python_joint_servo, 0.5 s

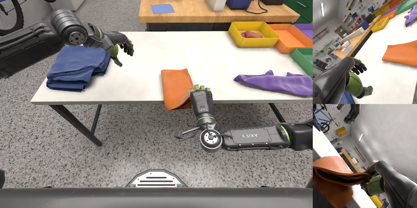R joints 57 51 -107 129 -48 -88 89, 460 -169 56, 82 -17 -54, 57 26 78, 4, tips 15 40 122, 21 59 125, 4 57 125, -13 54 122, -28 56 109. L joints 87 49 -80 104 70 -52 26, 557 127 170, 17 -12 -98, -81 55 -21, 50, tips 15 -14 124, 21 -79 125, 4 -80 125, -13 -80 122, -28 -82 109. Torso joints 349. Base. Head 0 55. Camera 94 0 507, 57 0 -82, 0 -100 0
right.servo_j([0.986, 0.882, -1.861, 2.245, -0.836, -1.540, 1.549])
right.gripper.move(0.004)
right.move_thumb(0.015, 0.040, 0.122)
right.move_index(0.021, 0.059, 0.125)
right.move_middle(0.004, 0.057, 0.125)
right.move_ring(-0.013, 0.054, 0.122)
right.move_little(-0.028, 0.056, 0.109)
left.servo_j([1.523, 0.859, -1.401, 1.820, 1.230, -0.910, 0.457])
left.gripper.move(0.050)
left.move_thumb(0.015, -0.014, 0.124)
left.move_index(0.021, -0.079, 0.125)
left.move_middle(0.004, -0.080, 0.125)
left.move_ring(-0.013, -0.080, 0.122)
left.move_little(-0.028, -0.082, 0.109)
torso.move(0.349)
base.move(0.000, 0.000, 0.000)
head.move(-0.001, 0.961)

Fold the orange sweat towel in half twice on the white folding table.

right.servo_j([0.959, 0.860, -1.863, 2.219, -0.859, -1.549, 1.556])
right.gripper.move(0.000)
right.move_thumb(0.016, 0.045, 0.121)
right.move_index(0.021, 0.053, 0.123)
right.move_middle(0.004, 0.056, 0.124)
left.move_thumb(0.015, -0.015, 0.124)
left.move_ring(-0.013, -0.081, 0.122)
